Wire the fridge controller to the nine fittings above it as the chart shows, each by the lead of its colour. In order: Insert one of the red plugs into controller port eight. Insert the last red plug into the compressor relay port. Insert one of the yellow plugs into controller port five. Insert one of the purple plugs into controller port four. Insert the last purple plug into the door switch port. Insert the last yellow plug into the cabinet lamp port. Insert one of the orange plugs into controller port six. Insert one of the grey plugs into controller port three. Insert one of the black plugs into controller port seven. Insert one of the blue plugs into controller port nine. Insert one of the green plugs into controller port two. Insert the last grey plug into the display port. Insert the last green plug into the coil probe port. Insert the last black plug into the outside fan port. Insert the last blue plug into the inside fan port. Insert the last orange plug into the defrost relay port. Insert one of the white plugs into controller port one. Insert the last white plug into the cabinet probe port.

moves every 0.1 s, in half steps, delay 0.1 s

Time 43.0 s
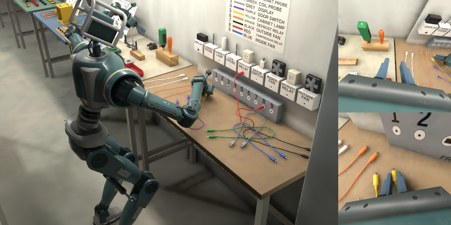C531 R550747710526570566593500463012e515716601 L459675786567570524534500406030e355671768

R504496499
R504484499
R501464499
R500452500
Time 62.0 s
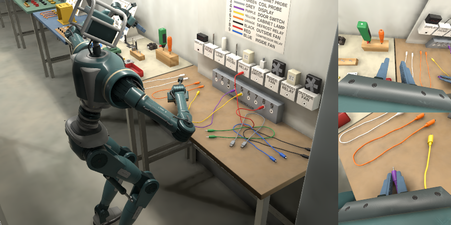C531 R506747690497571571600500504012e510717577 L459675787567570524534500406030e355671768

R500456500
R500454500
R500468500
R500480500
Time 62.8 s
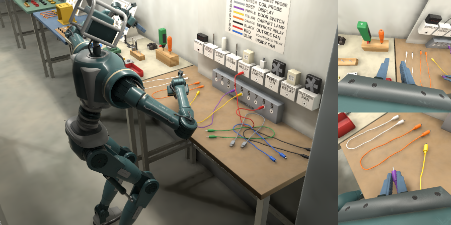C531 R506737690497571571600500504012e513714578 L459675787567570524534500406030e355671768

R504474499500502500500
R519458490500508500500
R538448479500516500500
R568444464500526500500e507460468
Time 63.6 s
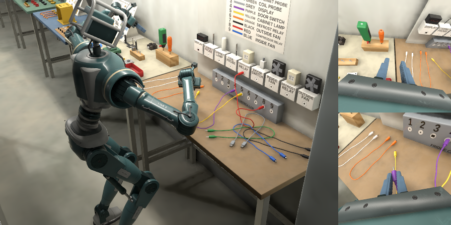C531 R529720678518571568596500474012e514704570 L459675787567570524533500406030e355671768

R615458438500544500500
R615458438499546499500
R614458439499546499500
R614458439500544497500
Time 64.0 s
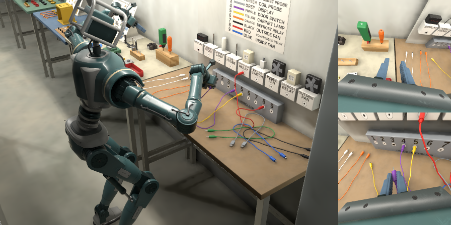C531 R554711664540571559582501443012e513698564 L459675786567570524534500406030e355671768

R617458439500544497500
R612462446499542499500
R607466457500538500500
R596480484500526500500
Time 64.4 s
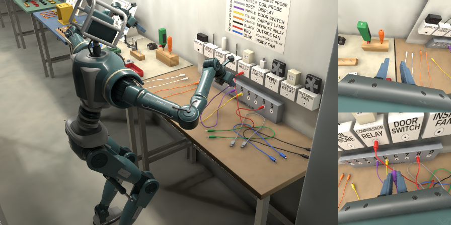C531 R581701651557571542558501419012e516694568 L459675787567570524534500406030e355671768

R586494508499516499500
R568504523
R549506527500502497500
R529504522
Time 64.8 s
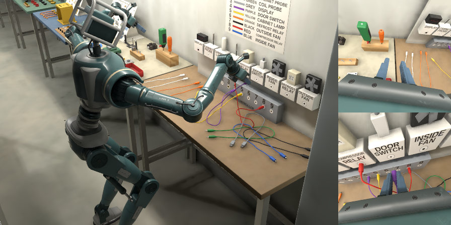C531 R595701653560571537552500415012e520693577 L459675787567570524534500406030e355671768

R515502513
hold
R500500503
hold
hold
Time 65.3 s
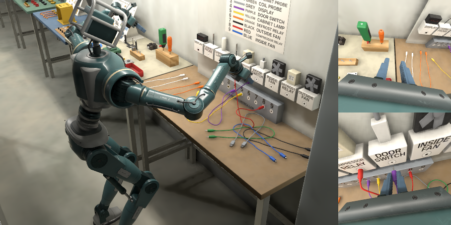C531 R598701655561570537552500415012e521693581 L459675787567570524534500406030e355671768

R508498506499500501500
R515496510497500503500
R513498510
R510500507
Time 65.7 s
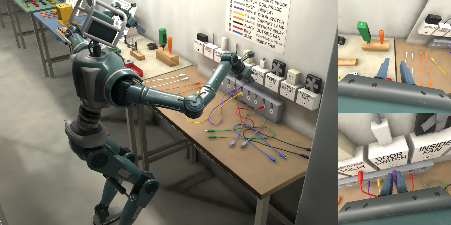C531 R600700656560571536552500415012e522692584 L459675787567570524534500406030e355671768

R508500506
R508498506
R506498503
hold
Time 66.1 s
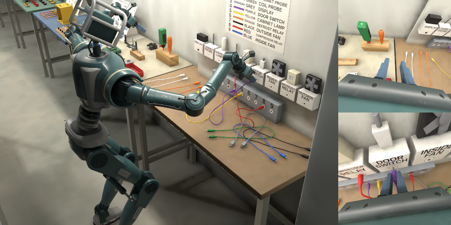C531 R602700657560572536552500415012e523691586 L459675787567570524534500406030e355671768

hold
R507500504
R514500509
R517500512
R517500512
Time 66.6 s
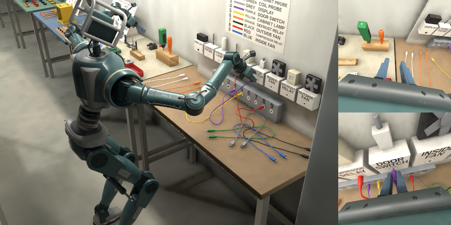C531 R603700658560572536552500415012e523691588 L459675786567570524534500406030e355671768

R515500510501500499500
hold
hold
R503500503
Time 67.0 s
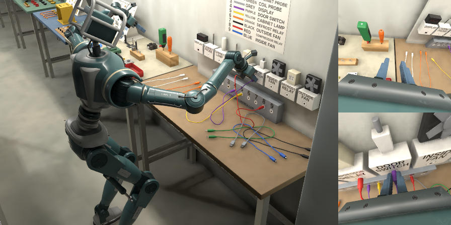C531 R604700659559572536552500415012e524690590 L459675786567570524533500406030e355671768

R500500500
R497500500
hold
hold
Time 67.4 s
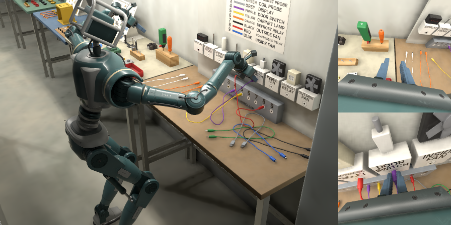C531 R604701659560571536552500414012e523691589 L459675787567570524534500406030e355671768

R497500500500500500515
R497500500500500500513
R499500499
hold
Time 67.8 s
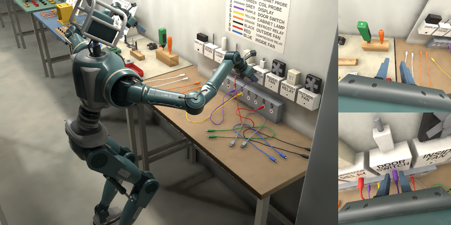C531 R604700659560571536552500414025e523691589 L459675787567570524534500406030e355671768

R501500499
R496492496
R485484490
R466474480
